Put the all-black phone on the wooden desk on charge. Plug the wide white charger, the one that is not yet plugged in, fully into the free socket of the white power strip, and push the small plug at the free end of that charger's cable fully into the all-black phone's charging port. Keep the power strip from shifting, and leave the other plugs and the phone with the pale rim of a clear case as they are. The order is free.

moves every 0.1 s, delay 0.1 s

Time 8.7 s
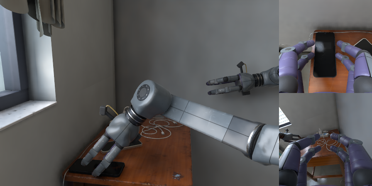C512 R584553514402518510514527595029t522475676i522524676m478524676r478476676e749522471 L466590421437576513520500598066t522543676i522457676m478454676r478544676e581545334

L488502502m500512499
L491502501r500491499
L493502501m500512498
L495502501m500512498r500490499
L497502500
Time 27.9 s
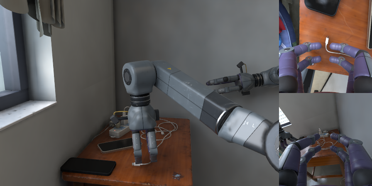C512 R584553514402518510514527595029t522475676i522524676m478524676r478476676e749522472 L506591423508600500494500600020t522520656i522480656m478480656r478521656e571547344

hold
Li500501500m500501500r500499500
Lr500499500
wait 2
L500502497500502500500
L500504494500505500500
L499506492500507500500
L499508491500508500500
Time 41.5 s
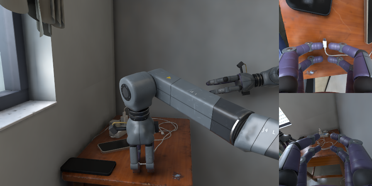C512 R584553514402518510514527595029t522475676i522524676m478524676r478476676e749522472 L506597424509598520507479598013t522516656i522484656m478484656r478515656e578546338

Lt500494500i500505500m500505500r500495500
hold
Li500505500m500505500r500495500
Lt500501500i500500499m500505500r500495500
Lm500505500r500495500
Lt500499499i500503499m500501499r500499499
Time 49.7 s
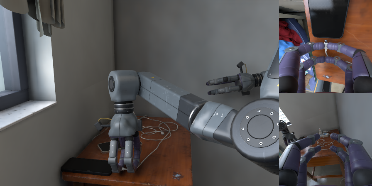C512 R584553514402518510514527595029t522475676i522524676m478524676r478476676e749522472 L493597413505599487520512597004t522512656i522489656m478492655r478508655e559540339

L499500485508500498500
L499501487506500498500
L499501489504500499500
L499501493503500500500
L499502496
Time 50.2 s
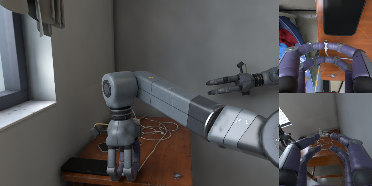C512 R584553514402518510514527595029t522475676i522524676m478524676r478476676e749522472 L492597407508600497521501598004t522512656i522489656m478492655r478508655e565540333

hold
hold
hold
Lt500499500i500504497m500502499r500498499
Lt500500501i500501500m500501500r500499500
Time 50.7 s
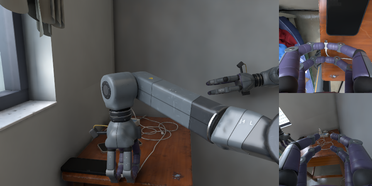C512 R584553514402518510514527595029t522475676i522524676m478524676r478476676e749522472 L492598406507600498521501598004t522512656i522489656m478492655r478508655e565540333

Lt500502500i500498500m500498500r500502500
Lt500503500i500497500m500497500r500503500
Lt500504500i500495500m500496500r500504500
Lt500503500i500497500m500497500r500503500
Lt500501500m500496501r500505501
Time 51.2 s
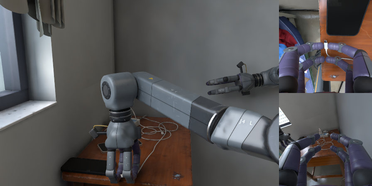C512 R584553514402518510514527595029t522475676i522524676m478524676r478476676e749522472 L492598406508600498521501598011t522516656i522485656m478489655r478511655e565540333

Lm500496501
hold
hold
Lr500501500
hold
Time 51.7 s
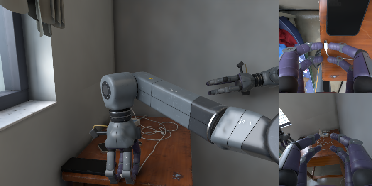C512 R584553514402518510514527595029t522475676i522524676m478524676r478476676e749522472 L492598406508600498521501598012t522516656i522484656m478485656r478515656e565540333

hold
L503498500501496500500
L505496500503493499500
L504494499508495498500e512502496
L501494498511498499500
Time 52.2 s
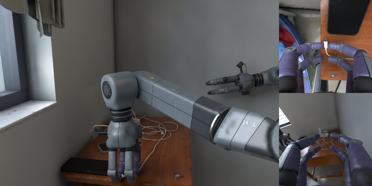C512 R584553514402518510514527595029t522475676i522524676m478524676r478476676e749522472 L493596406509600504514494599012t522516656i522484656m478485656r478516656e569541332

L500497495508500499500
L499500493504500499500
L500502496
L500503499
L500503501
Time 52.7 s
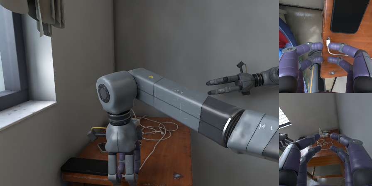C512 R584553514402518510514527595029t522475676i522524676m478524676r478476676e749522472 L493596404510599513513486598012t522516656i522484656m478485656r478516656e572541331

L500502502
L500502503
L500502502
L500501501
hold
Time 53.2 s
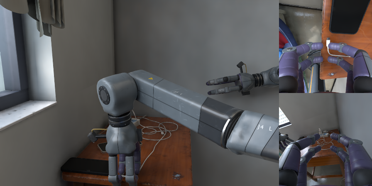C512 R584553514402518510514527595029t522475676i522524676m478524676r478476676e749522472 L493597405510599512513486598012t522516656i522484656m478485656r478516656e572541331

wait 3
L500500501
L501500502t499500500
L501501502
L500501502
hold
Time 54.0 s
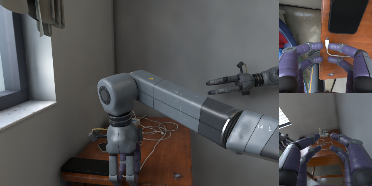C512 R584553514402518510514527595029t522475676i522524676m478524676r478476676e749522472 L494597406510599512513486598012t521515655i522484656m478485656r478516656e572542332

hold
hold
Lt501500500
hold
hold
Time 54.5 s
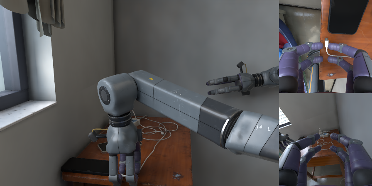C512 R584553514402518510514527595029t522475676i522524676m478524676r478476676e749522472 L494597406510599512513486598012t522516656i522484656m478485656r478516656e572542332

hold
hold
hold
hold
hold
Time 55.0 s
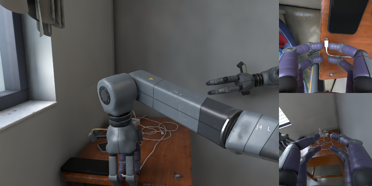C512 R584553514402518510514527595029t522475676i522524676m478524676r478476676e749522472 L494597406510599512513486598012t522516656i522484656m478485656r478516656e572542332

hold
hold
hold
hold
hold
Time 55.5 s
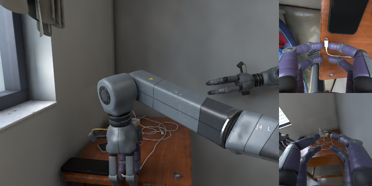C512 R584553514402518510514527595029t522475676i522524676m478524676r478476676e749522472 L494597406510599512513486598012t522516656i522484656m478485656r478516656e572542332

hold
hold
L501500502499498500500
L501501503498497501500
L500502503497498501500
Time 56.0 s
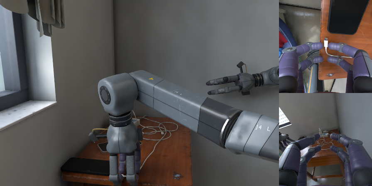C512 R584553514402518510514527595029t522475676i522524676m478524676r478476676e749522472 L494598407509599511511488599012t522516656i522484656m478485656r478516656e572542332

L500502502496499500500
hold
hold
hold
Lt500495500i500505500m500505500r500495500
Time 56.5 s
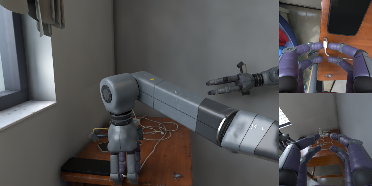C512 R584553514402518510514527595029t522475676i522524676m478524676r478476676e749522472 L494598407509599508510491599012t522516656i522485656m478485656r478516656e570542333

hold
Lm500505500r500495500
Lt500501500i500499500m500505500r500495500
Lm500505500r500495500
Lt500500499i500501499m500500499r500500499
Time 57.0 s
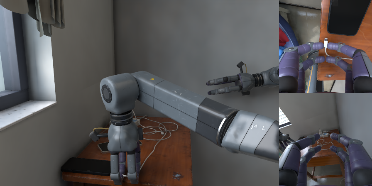C512 R584553514402518510514527595029t522475676i522524676m478524676r478476676e749522472 L494598407509599508510491599008t522513656i522486656m478491656r478509656e571542333

Lt500497498i500504498m500502498r500498498
Lt500496498i500506498m500503497r500497497
hold
hold
hold
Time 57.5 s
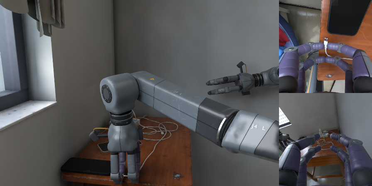C512 R584553514402518510514527595029t522475676i522524676m478524676r478476676e749522472 L494598407509599508510491599005t522512655i522488655m478492655r478508655e570542333

hold
L500500500499500500500
L500499500
L500498500
L500497500499500500500
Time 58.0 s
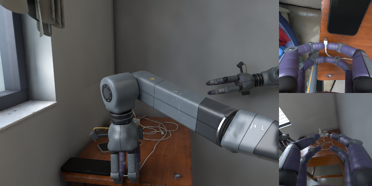C512 R584553514402518510514527595029t522475676i522524676m478524676r478476676e749522472 L494597407509599507510492599004t522511655i522488656m478492655r478508655e570542333

L500497500
hold
L500499500
hold
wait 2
L500501500499500500500
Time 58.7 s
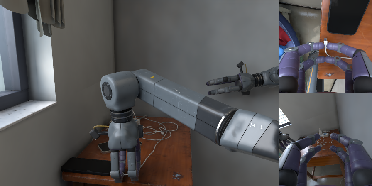C512 R584553514402518510514527595029t522475676i522524676m478524676r478476676e749522472 L494597407509599506510493599004t522511655i522488656m478492655r478508655e570542333

L500502499
L500502499499500500500
L500502499
L500501499499500500500t500499500i500505497
hold
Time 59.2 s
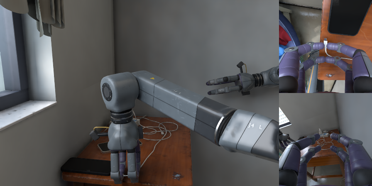C512 R584553514402518510514527595029t522475676i522524676m478524676r478476676e749522472 L494598407509600504510495599004t522511655i522488656m478492655r478508655e569542334

L500500500
hold
Li500504497m500502499r500498499
Lt500499500i500501499m500501500r500499500
Lt500501500i500499500m500499500r500501500
Lt500503500i500498500m500498500r500502500
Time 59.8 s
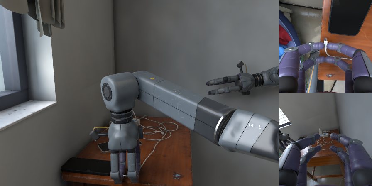C512 R584553514402518510514527595029t522475676i522524676m478524676r478476676e749522472 L494598407509600504510495599004t522512655i522488656m478492655r478508655e569542334

Lt500504500i500496500m500496500r500504500
Lt500504500
Lt500501500i500498500m500495500r500505500
Lm500496501r500504501
Lt500500501
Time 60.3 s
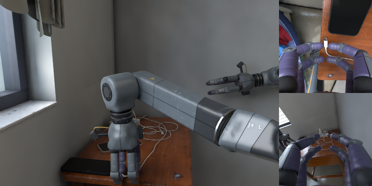C512 R584553514402518510514527595029t522475676i522524676m478524676r478476676e749522472 L494598407509600504510495599012t522516655i522484656m478487655r478513655e569542334

L500499500501500500500m500498501
L500498500502500500500
L500495499504500500500
L500493498505500500500
L500496496505500500500
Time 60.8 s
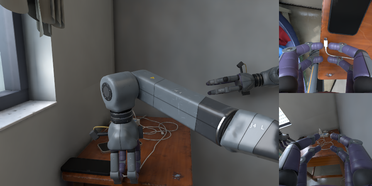C512 R584553514402518510514527595029t522475676i522524676m478524676r478476676e749522472 L494596407509599508510491599013t522516656i522484656m478485656r478515656e571542333

L499499494
L500501494502500499500
L500502497
L500503500
L500502502
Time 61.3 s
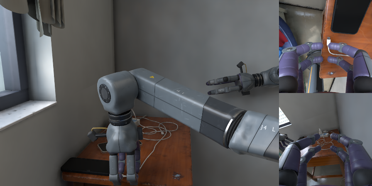C512 R584553514402518510514527595029t522475676i522524676m478524676r478476676e749522472 L494596405510599513510486599013t522516656i522484656m478484656r478515656e573542332

L500502503
L500502502
L500502501
L500501501e498498498
hold
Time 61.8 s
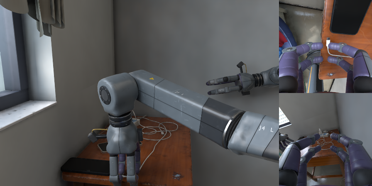C512 R584553514402518510514527595029t522475676i522524676m478524676r478476676e749522472 L494597406510599513510486599012t522516656i522484656m478484656r478515656e573542332

hold
hold
hold
hold
Lt499501500
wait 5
L500502504495499500500t501499500i500502499m500502499r500499499
L500504507490499501500t501497499i500505498m500505498r500496498
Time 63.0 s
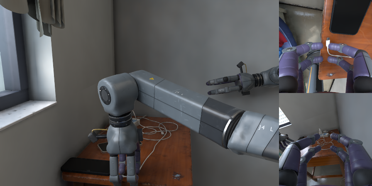C512 R584553514402518510514527595029t522475676i522524676m478524676r478476676e749522472 L494597406509599512510487599013t521516655i522484656m478484656r478515656e571542332

L500504506492499501500i500505497r500495498
Li500504498
Lt500500501i500503499m500502499
Lr500498500
Li500503499m500502499
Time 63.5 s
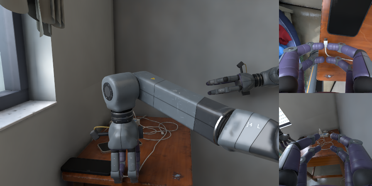C512 R584553513402518510514527595029t522475676i522524676m478524676r478476676e749522472 L493598407508600503509496600005t522512653i522488655m478489654r478511654e569542334

L501502500t500499502i500503499m500502500
Lr500499500
Li500504499r500499500
Lm500501500r500498500
Lt500500501i500505498
Lt500499501m500502499
hold
L501501500501501499500t500501502i500502499m500500501r500501500
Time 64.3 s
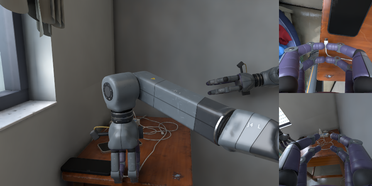C512 R584553514402518510514527595029t522475676i522524676m478524676r478476676e749522472 L493598407508600503509496600001t522509653i522489655m478491654r478508654e569542334

L501499501t500504502i500499500m500497501r500503501
L501500501501500499500t500505503i500497501m500494502r500505502
L500501500502500500500t500505502i500496501r500505501
L500502499503500500500t500504503
L500503499t500504502
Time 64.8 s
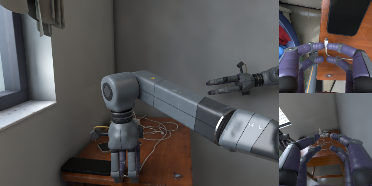C512 R584553514402518510514527595029t522475676i522524676m478524676r478476676e749522472 L494597408508600506509493599007t522512654i522487656m478486656r478513656e570542333

L500503499501500499500t500504503
hold
hold
Lt500499503i500504500m500504500r500496500
Lt500497502i500505500m500505500r500495500
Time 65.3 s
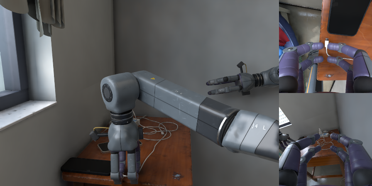C512 R584553514402518510514527595029t522475676i522524676m478524676r478476676e749522472 L494597407508599508509492599006t522513655i522487656m478487656r478513656e571542333

L501503500i500505500m500505500
Lt500497501i500505500m500505500r500495500
Lt500498501i500500499m500505500r500495500
Lt500498501i500500499
Lt500498502
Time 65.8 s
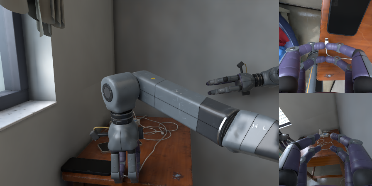C512 R584553514402518510514527595029t522475676i522524676m478524676r478476676e749522472 L494597408508599508509492599000t522506654i522489656m478492657r478508657e571542333

Lt500498502
Lt500502501i500502499m500503498r500497498
Lt500501500i500505497m500507496r500494496
Li500506497r500493496
Lt500500501i500505498
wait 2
L500500499i500503498m500505497r500495497
L500498498501500499500t500503502i500500499m500500498r500500498
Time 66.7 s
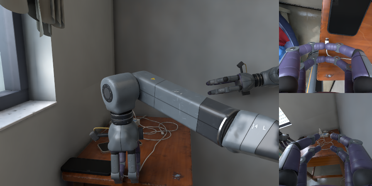C512 R584553514402518510514527595029t522475676i522524676m478524676r478476676e749522472 L494597407508599507509492599000t522507654i522491655m478493656r478508656e571542333

L500498497t500506502i500495500m500494499r500505499
L500499497501500500500t500507502i500494501m500493500r500507500
L500500498501500500500
hold
hold
